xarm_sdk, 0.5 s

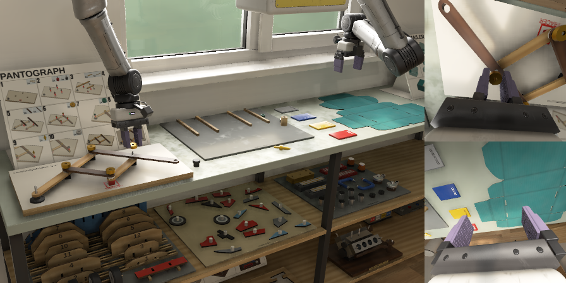R 165 -447 189, 0 0 -100, 0 -100 0, 94. L 48 506 87, -22 0 -98, 1 100 0, 24. Base. Camera -1130 929 600, 80 -47 -38, -50 -87 2
right.set_servo_cartesian([164.6, -446.7, 189.0, -179.9, 0.2, 0.1])
right.set_gripper_position(850)
left.set_servo_cartesian([48.3, 505.6, 87.3, 179.9, -12.8, 179.6])
left.set_gripper_position(213)
base.move(0.0, 0.0, 0.0)

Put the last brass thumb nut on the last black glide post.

right.set_servo_cartesian([164.8, -446.8, 189.3, -179.9, 0.2, 0.1])
left.set_servo_cartesian([44.8, 508.2, 80.3, 179.9, -16.4, 179.6])
left.set_gripper_position(0)
base.move(0.0, -0.1, 0.0)
